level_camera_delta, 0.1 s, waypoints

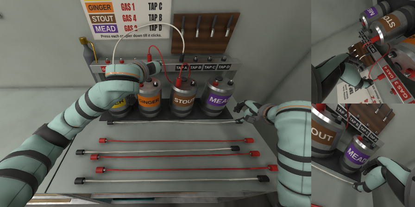R 337 381 303, -11 97 22, 25 -19 95, 34, tips 13 16 105, 17 63 106, 3 63 105. L -31 216 413, -26 34 90, -94 10 -31, 34, tips 13 -16 105, 18 -63 105, 4 -63 105. Base. Head 0 32. Camera 532, -1 71 70, 100 2 0

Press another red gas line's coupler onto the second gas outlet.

R505504497498498496500t500498500i500500500m500500500 L490506479495491494501t500501500i500500500m500500500 B500500500 E500501
